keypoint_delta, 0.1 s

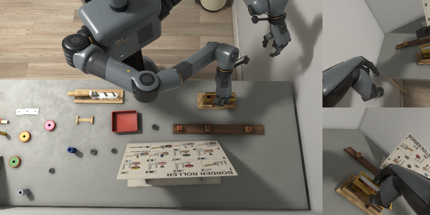R 265 1022 329, -2 100 -1, 1 -1 -100, 35, tips 18 23 123, 26 74 125, 6 74 124, -15 74 121. L 467 927 512, 0 100 -2, -60 2 80, 19, tips 17 -22 124, 26 -71 125, 6 -44 75, -13 -40 66. Base. Camera 1107, -1 97 26, 100 1 0

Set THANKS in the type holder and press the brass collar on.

R499500500501501485501501514t502519495i499489498m500494499r500498499 L500500500502499496497499503t500500500i500500500m500500499r500500500 B500500500
